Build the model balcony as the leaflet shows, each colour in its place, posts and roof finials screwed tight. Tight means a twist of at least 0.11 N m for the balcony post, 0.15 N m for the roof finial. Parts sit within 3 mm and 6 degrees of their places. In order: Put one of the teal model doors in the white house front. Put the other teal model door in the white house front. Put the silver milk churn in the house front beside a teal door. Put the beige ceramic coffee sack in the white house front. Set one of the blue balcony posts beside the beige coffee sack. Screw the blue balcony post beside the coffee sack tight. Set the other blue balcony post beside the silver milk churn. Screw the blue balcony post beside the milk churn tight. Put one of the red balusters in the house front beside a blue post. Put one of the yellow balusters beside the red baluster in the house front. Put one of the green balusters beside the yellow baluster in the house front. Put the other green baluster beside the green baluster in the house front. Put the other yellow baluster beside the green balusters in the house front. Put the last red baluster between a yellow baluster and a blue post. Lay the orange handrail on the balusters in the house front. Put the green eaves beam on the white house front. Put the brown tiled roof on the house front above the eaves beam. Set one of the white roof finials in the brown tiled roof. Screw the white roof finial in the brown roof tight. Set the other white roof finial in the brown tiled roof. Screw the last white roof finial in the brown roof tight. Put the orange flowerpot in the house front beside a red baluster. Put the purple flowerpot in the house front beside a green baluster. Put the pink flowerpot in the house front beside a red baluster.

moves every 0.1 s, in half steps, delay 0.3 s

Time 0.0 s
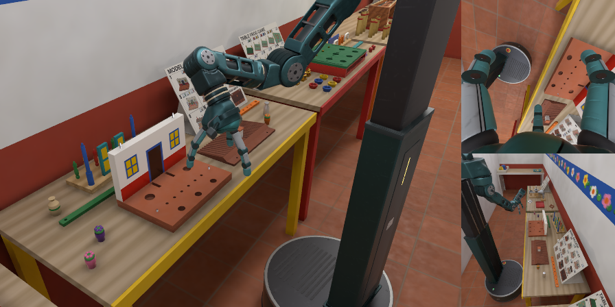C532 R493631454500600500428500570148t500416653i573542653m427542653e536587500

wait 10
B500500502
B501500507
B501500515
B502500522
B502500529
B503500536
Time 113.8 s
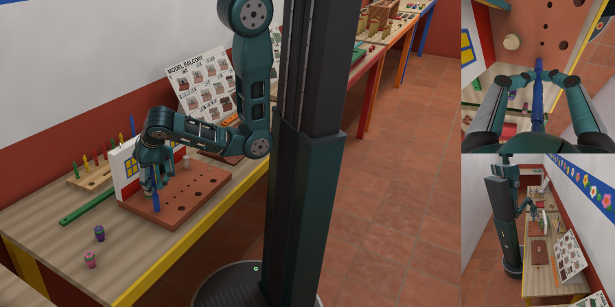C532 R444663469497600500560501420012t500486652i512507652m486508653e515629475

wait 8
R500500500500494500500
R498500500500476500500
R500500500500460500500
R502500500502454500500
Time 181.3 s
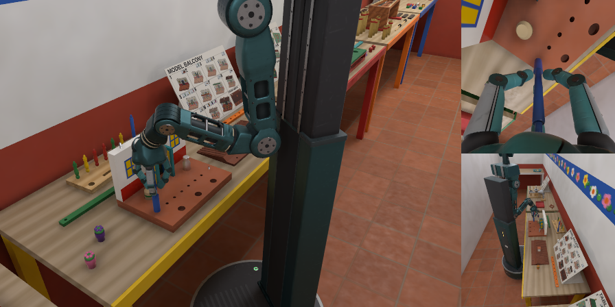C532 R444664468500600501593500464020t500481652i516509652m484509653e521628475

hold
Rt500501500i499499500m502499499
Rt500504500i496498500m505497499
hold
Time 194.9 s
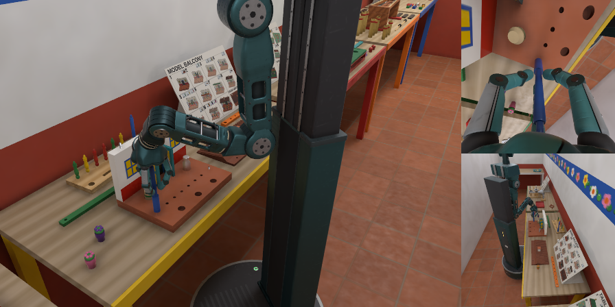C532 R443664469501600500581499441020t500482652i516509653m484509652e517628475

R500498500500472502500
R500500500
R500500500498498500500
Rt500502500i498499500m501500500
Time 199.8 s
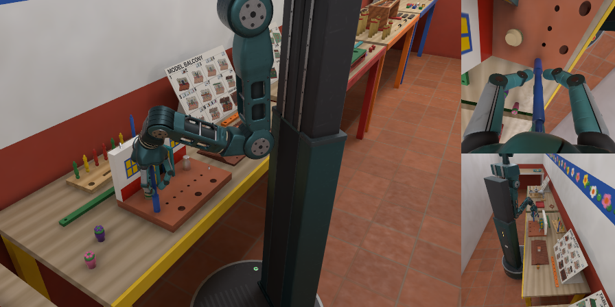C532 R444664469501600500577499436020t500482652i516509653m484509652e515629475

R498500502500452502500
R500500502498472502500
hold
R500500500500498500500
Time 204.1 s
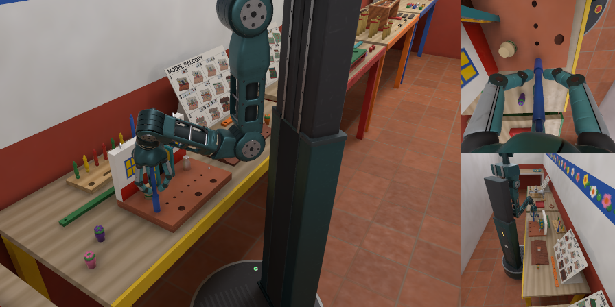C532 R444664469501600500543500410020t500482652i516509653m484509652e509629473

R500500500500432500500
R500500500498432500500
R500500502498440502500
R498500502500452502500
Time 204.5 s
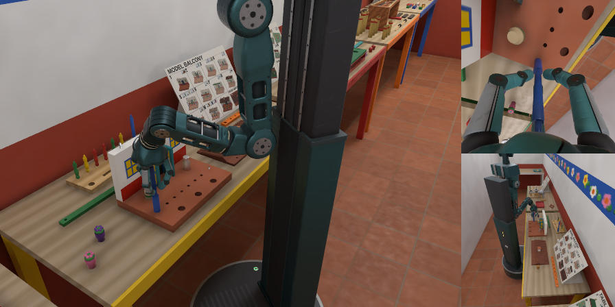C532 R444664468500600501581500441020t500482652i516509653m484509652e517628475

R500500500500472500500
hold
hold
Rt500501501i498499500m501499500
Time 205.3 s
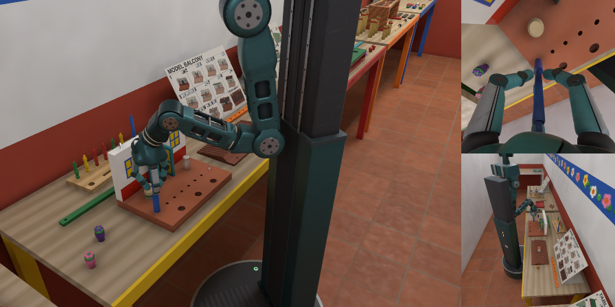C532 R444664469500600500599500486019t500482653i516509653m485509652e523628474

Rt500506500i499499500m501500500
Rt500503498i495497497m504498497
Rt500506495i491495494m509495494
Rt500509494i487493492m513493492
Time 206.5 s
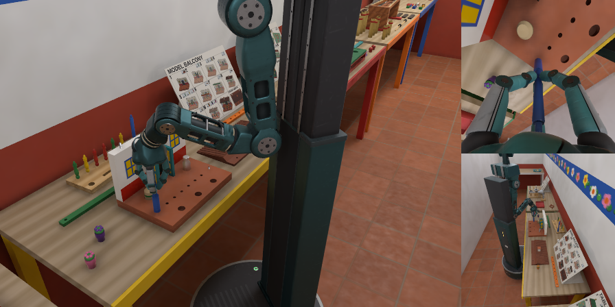C532 R444664469500600500589500455008t500488652i510506652m489506652e521628475

R500500500500556500500
R500498500500554500500
R500498500500548498500
R500500500500538498500
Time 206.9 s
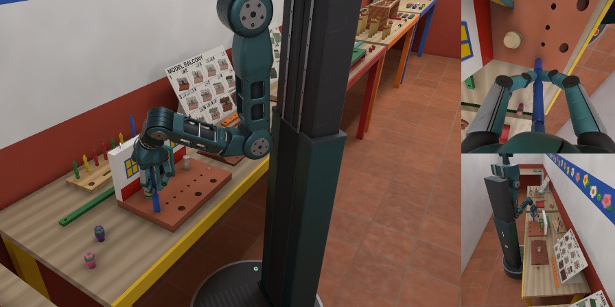C532 R444664469500600500562500422008t500488652i511506652m489506652e515629475

R500498500500522500500t500508496i489494494m511494494
R500498500500508500500i489494494
Rt500506497i492496496m508496496
Ri492496496
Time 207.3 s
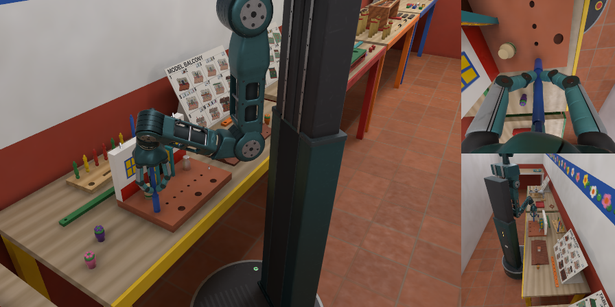C532 R444664469500600500534500406008t500488652i511506652m489506652e509629473

Rt500505498i493497497m507496497
Rt500502499i497498499m503498499
Rt500499500i500500499m500500499
Ri501500500m499500500
Rt500498500i501501500m499501500
Rt500498500i502501500m498501500
Rt500495500i504502500m496502500
hold
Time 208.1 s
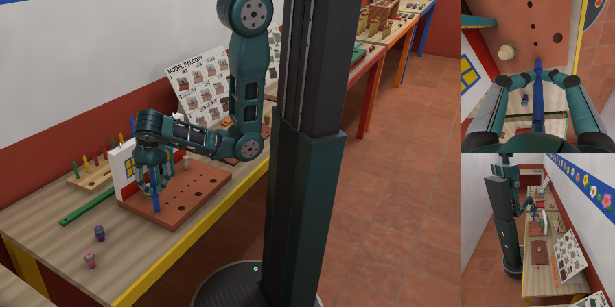C532 R444664469500600500533500405010t500487653i512507653m488507653e508629472

hold
hold
hold
R500500500500486500500
R500500500500468500500
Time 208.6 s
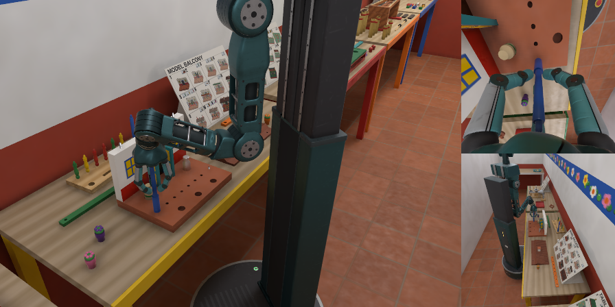C532 R444664469500600500533500405020t500482653i516509653m484509653e508629472

R500500500500450500500
R500500500500438500500
R502500502500434500500
R500500500500432502500
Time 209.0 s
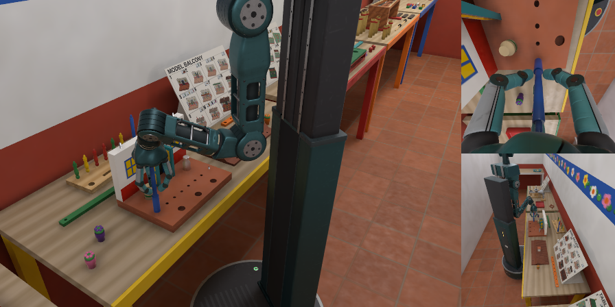C532 R444664469500600500548500412021t500481653i516509653m484509653e510629473

R500500500500430502500
R500500500500432500500
R500500500500442500500
R500500500498454502500
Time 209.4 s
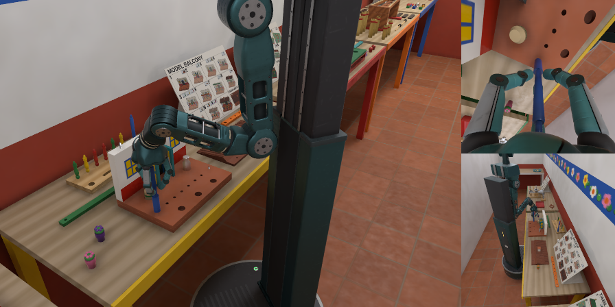C532 R444664469500600501584500446021t500481653i516509653m484509653e517628475

R500500500498472502500
R500498500500490500500
hold
R500500500500500500500t500503500i497498500m502499500
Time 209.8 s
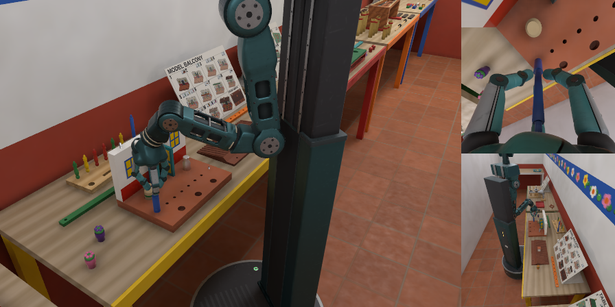C532 R444664469500600500598500481021t500481653i516509653m484509653e523628474

Rt500506500i494497500m505497500
hold
Rt500506499i494497499m505497499
Rt500506499i494496499m505497499
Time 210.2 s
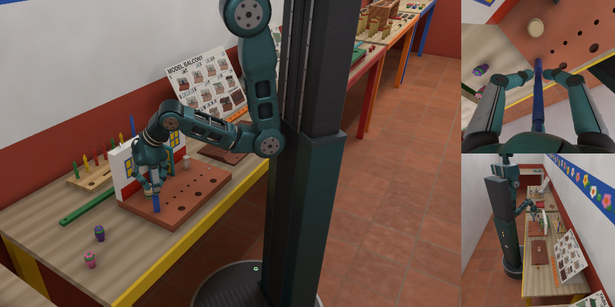C532 R444664469500600500599500486018t500483653i515509653m484509653e523627474

Rt500503499i496498498m503498499
Rt500505497i492496495m507496496
Rt500508495i488493492m511494493
Rt500509495m512493493
R500500500500512500500i488493493
R498498502500526500500m511494494
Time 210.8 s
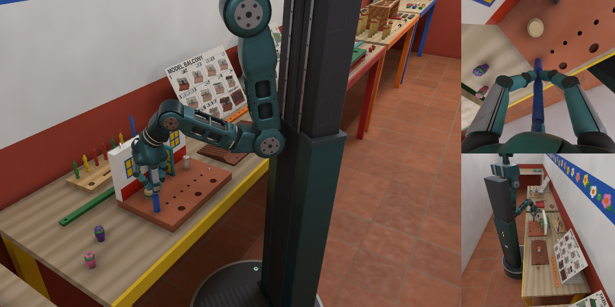C532 R444664469500600500599500486009t500488653i511506653m488507653e523627474

R498498500500538500500
R500498500500550500500t500507497i490494495m509495495
R500498500500556500500t500506497i491495495m508495495
R500498500500556500500
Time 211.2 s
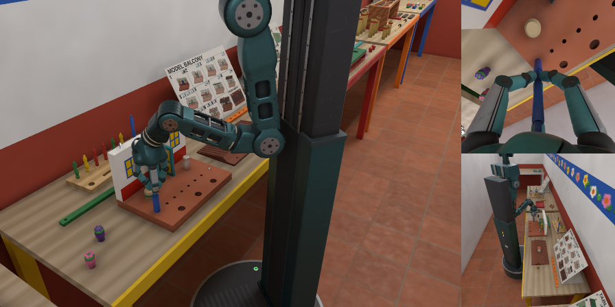C532 R444664469500600500597500477007t500488652i510506653m489506652e523628475

R500498500500556500500
R500498500502556500500t500508496i490494494m509494495
R500498500502556500500
R500498500500554498500m510494494
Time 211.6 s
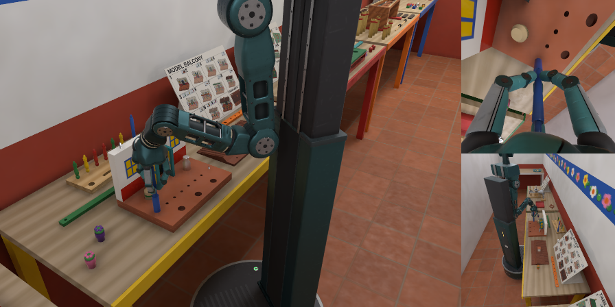C532 R444664469500600500581500441008t500488652i510506653m489507652e518628475

R500498500500548498500
R498500500500538500500t500507497i491495495m509495495
R500498500500522500500t500503499i496498498m504498498
R500498500t500499500i500500499m499500500
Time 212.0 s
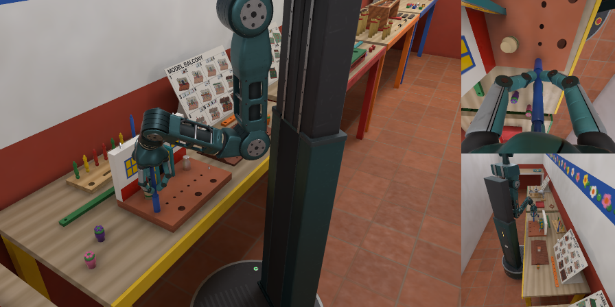C532 R444664469500600500549500413008t500488652i510506653m489507652e511629474

Rt500499500i501500500m499501500
R500500500500500500500t500498500i501501500m498501500
Rt500498500i502501500m498501500
R500500500t500496500i504502500m496502500
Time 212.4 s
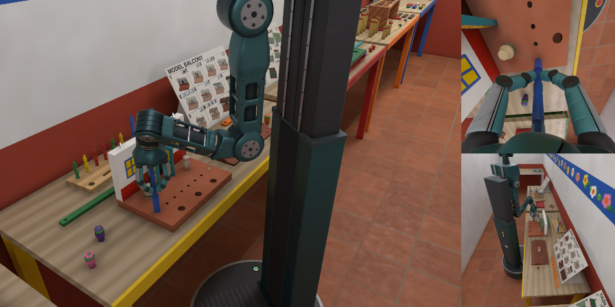C532 R444664469500600500533500405009t500488653i511506653m488507652e508629472

Rt500496500i504502500
Rm498501500
hold
Ri501500499
R500500500500486500500
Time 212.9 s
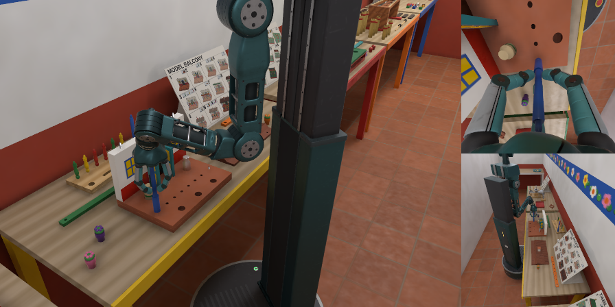C532 R444664469500600500532500405017t500484653i514508653m485509653e508629472

R500500500500468500500
R500500500500450500500
R500500500500438500500
R500500500500432500500
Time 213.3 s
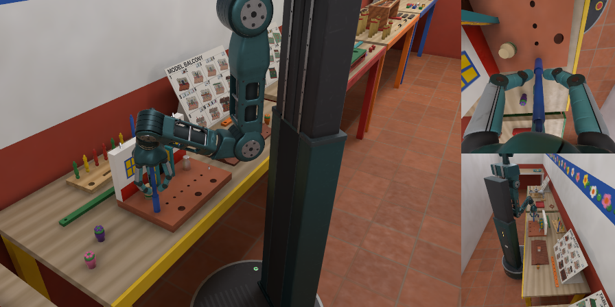C532 R443664469500600500539500408020t500482653i516509652m484509653e508629473

R500500500500432500500
R500500500500432502500
R502500500498432502500
R502500502498440500500
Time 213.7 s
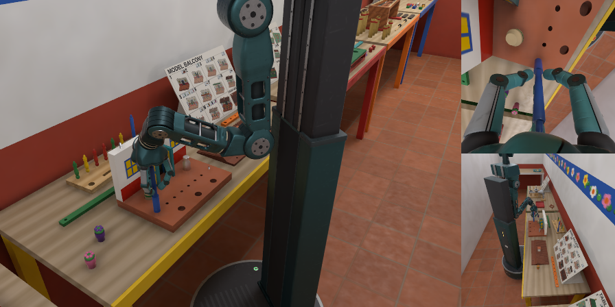C532 R444664469501600500572500431021t500482653i516510652m484509653e515629475

R500500502500454500500
R500500500500472502500
hold
hold
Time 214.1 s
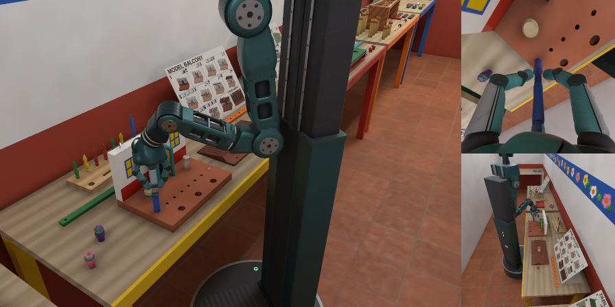C532 R444664469500600500598500478021t500482653i516510652m484509653e522628475

Rt500502500i499499500m502499500
Rt500506500i496498500m504497500
hold
Rt500506500i496498500m505497500
Rt500506500i496498500m505497500
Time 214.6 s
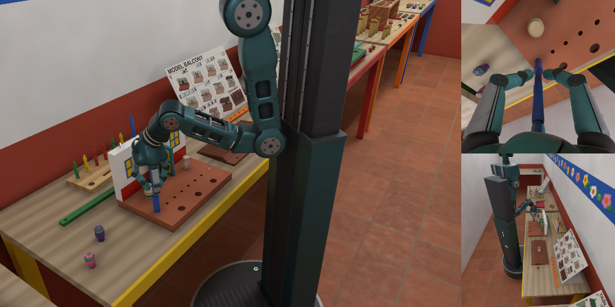C532 R444664469499600500599501486020t500482653i516509652m484509653e524627474

Rt500501499i496498500m501500499
Rt500502499i499500500m502499499
R500500502500510498500t500506497i496498497m507496496
R500500500500526498500t500510496i493496495m510494495
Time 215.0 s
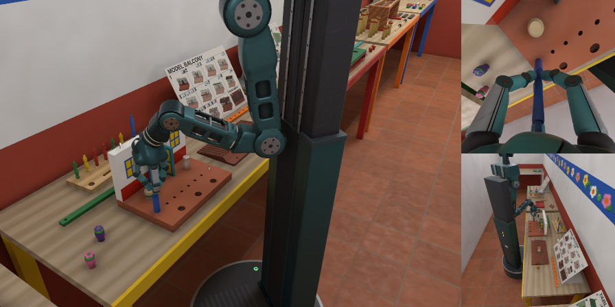C532 R444664469499600500599501486010t500488654i512507653m488507653e524627474

R500500500500540500500i493496496
R500498500500550500500
R500498500500554500500
R500500500502556500500
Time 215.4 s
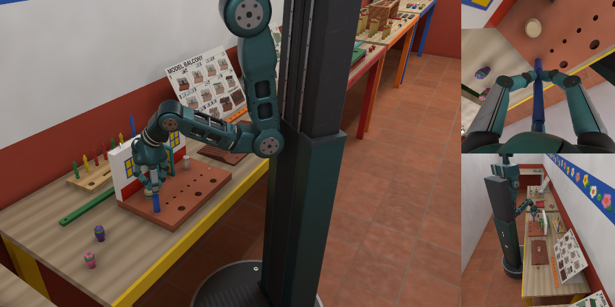C532 R444664469500600500597500477008t500488653i511506652m489507653e522628474

R500500500502556500500
R500498500500556500500
R500498500500556500500
R500500500500554498500
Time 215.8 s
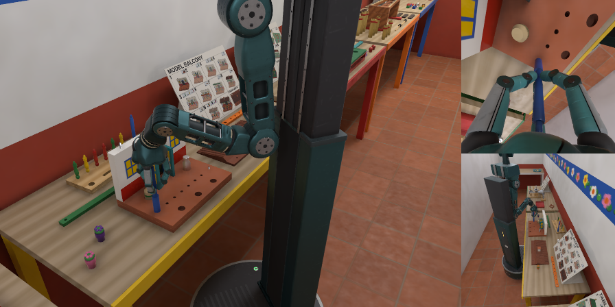C532 R444664469500600500581500441008t500489653i511506652m489506653e518628475

R500500500500548498500
R500500500500538500500
R500500500500522500500
hold
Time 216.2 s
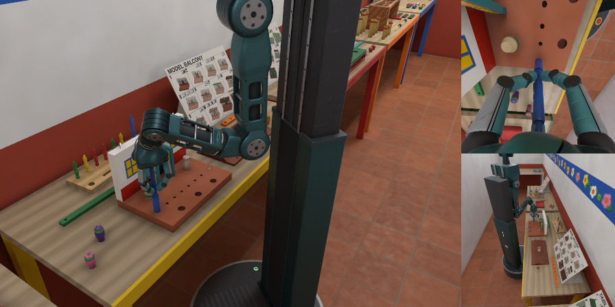C532 R444664469500600500550500413008t500489653i511506652m489506653e511629474

hold
Rt500505498i496498498m505497497
Rt500501500i499500500m501499500
Rt500499500i501500500m499500500
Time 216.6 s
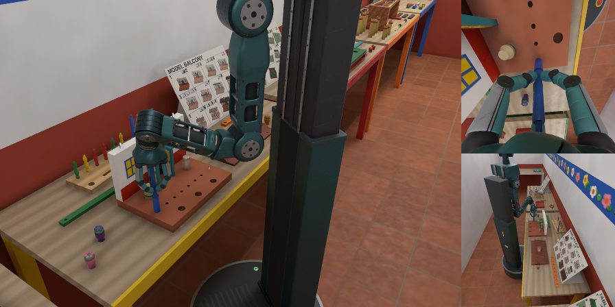C532 R444664469500600500533500405008t500489653i511506652m489506653e508629473

Rt500498500i501501500m499501500
R500500500t500498499i502501499m498501499
Rt500498500i502501500m498501500
Rt500494500i505503500m495503500
Rt500495500i504502501m497502500
Rt500496499i502501500
Rt500499499
R500500500500494500500
